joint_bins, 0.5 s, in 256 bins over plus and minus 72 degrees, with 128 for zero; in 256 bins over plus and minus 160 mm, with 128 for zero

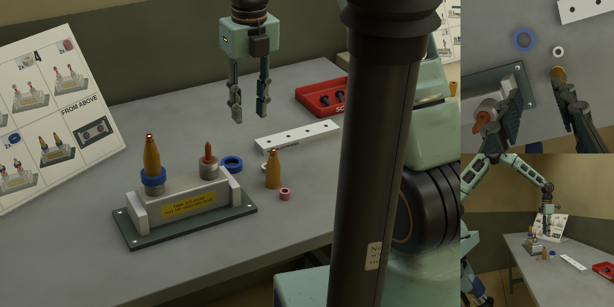R joints -11 32 -3 91 2 58 -5, 551 87 176, -1 1 -100, 22 -98 -1, 40. Torso joints 406. Base. Camera -476 335 775, 82 -17 -55, -21 -98 -2

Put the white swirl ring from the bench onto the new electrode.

136 147 128 125 129 112 119 74 128 128 128 128
